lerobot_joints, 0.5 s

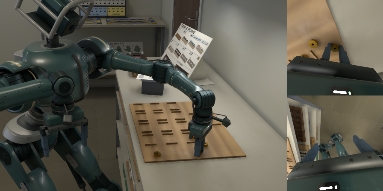R joints 119 72 -101 131 -73 97 -95, 320 -273 939, 0 0 -100, -44 -90 0, 110. L joints 85 14 -85 52 -96 90 40, 604 115 821, 0 0 -100, 3 -100 0, 25. Torso joints 281. Base. Camera 991 -958 1513, -47 79 -39, 86 51 3
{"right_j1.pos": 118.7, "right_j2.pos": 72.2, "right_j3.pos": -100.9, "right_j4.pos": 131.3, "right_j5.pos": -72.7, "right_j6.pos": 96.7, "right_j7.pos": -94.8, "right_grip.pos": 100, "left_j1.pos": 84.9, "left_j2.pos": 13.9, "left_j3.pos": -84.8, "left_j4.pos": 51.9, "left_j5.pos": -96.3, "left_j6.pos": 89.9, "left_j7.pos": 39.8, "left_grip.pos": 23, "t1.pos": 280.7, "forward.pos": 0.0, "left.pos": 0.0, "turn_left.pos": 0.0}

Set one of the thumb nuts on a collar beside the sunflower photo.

{"right_j1.pos": 118.7, "right_j2.pos": 72.2, "right_j3.pos": -100.9, "right_j4.pos": 131.3, "right_j5.pos": -72.7, "right_j6.pos": 96.7, "right_j7.pos": -94.8, "right_grip.pos": 100, "left_j1.pos": 91.5, "left_j2.pos": 16.6, "left_j3.pos": -82.4, "left_j4.pos": 56.8, "left_j5.pos": -93.3, "left_j6.pos": 97.3, "left_j7.pos": 42.0, "left_grip.pos": 14, "t1.pos": 280.7, "forward.pos": -0.1, "left.pos": 0.1, "turn_left.pos": 0.0}
